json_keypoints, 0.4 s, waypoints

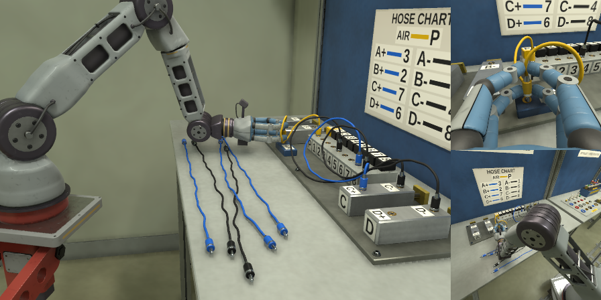R 727 -565 72, 14 -99 -3, -99 -14 0, 0, tips 19 -7 147, 18 9 147, -18 14 146, -18 -10 145. Base. Camera -469 -620 402, 93 18 -32, 19 -98 0
{"arm": {"points": [710.3, -446.2, 76.0, 737.3, -563.5, 71.8, 717.5, -566.4, 71.8], "thumb": [19.1, -7.2, 147.3], "index": [18.4, 8.9, 147.3], "middle": [-18.4, 14.0, 146.0], "ring": [-18.4, -10.3, 145.3]}, "base": [0.0, 0.0, 0.000]}

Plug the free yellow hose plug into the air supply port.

{"arm": {"points": [710.1, -444.9, 84.1, 736.8, -562.2, 78.7, 717.0, -565.0, 78.7], "thumb": [18.0, 4.7, 141.4], "index": [18.4, -9.0, 139.4], "middle": [-18.4, 1.1, 141.1], "ring": [-18.4, 0.2, 140.5]}}
